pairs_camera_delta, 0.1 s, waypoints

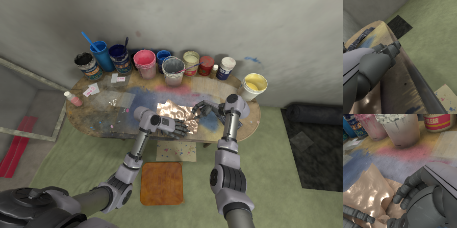R 132 2 753, -73 55 40, -21 -74 63, 24, tips 15 27 125, 22 67 125, 5 66 126, -11 40 66, -27 38 60. L -13 107 789, 6 42 90, -99 -5 9, 31, tips 55 -104 74, 30 -143 96, 5 -156 99, -20 -144 98, -44 -122 85. Base. Camera 1248, 0 -42 -91

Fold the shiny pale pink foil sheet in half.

R: position x=-1 y=+0 z=+0 grip=+1 thumb thumb_x=+0 thumb_y=+0 thumb_z=+0 index index_x=+0 index_y=+0 index_z=+0 middle middle_x=+0 middle_y=+2 middle_z=+0 ring ring_x=+0 ring_y=+0 ring_z=+0 little little_x=+0 little_y=+0 little_z=+0 | L: position x=-1 y=+1 z=+2 rotation rx=-0.3 ry=-0.8 rz=+0.3 grip=-3 index index_x=+0 index_y=-1 index_z=+0 middle middle_x=+0 middle_y=+8 middle_z=+9 ring ring_x=+0 ring_y=+0 ring_z=+0 little little_x=+0 little_y=-1 little_z=+0 | base forward=+0 left=+0 turn_left=+0.0
